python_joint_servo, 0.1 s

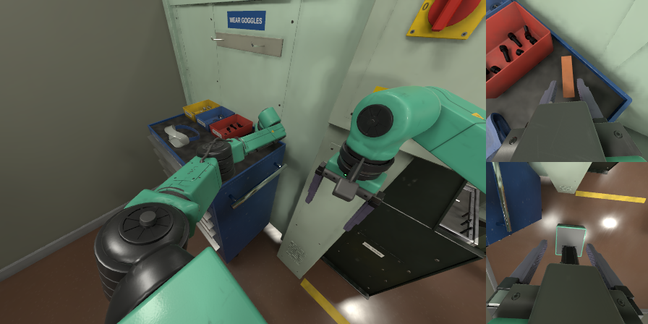R joints 101 5 -80 74 -82 103 -109, 383 78 175, 0 0 -100, 0 -100 0, 80. L joints 69 40 -68 44 38 -62 63, 648 522 36, 39 50 -77, 78 -63 -1, 40. Torso joints 823. Camera 111 63 502, 50 54 -68, 74 -68 0
right.servo_j([1.759, 0.095, -1.403, 1.298, -1.438, 1.798, -1.907])
right.gripper.move(0.080)
left.servo_j([1.199, 0.700, -1.179, 0.763, 0.660, -1.090, 1.093])
left.gripper.move(0.040)
torso.move(0.823)

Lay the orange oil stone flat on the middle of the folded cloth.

left.servo_j([1.179, 0.684, -1.183, 0.732, 0.652, -1.052, 1.107])
